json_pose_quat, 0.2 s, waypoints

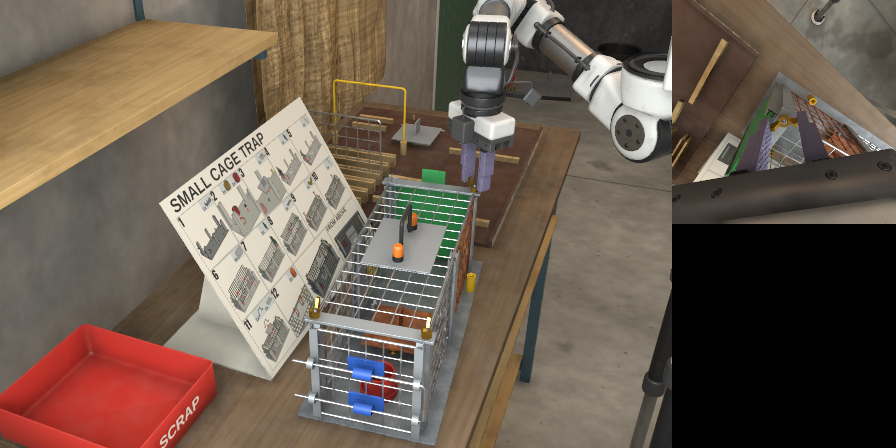R 490 175 180, 0 0 -100, -79 61 0, 31. Base. Camera 258 1240 732, 36 -78 -51, -91 -40 -2
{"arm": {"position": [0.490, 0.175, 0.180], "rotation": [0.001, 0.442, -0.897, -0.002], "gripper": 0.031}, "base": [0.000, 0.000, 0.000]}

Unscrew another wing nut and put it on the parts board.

{"arm": {"rotation": [0.001, 0.605, -0.796, -0.001], "gripper": 0.000}}
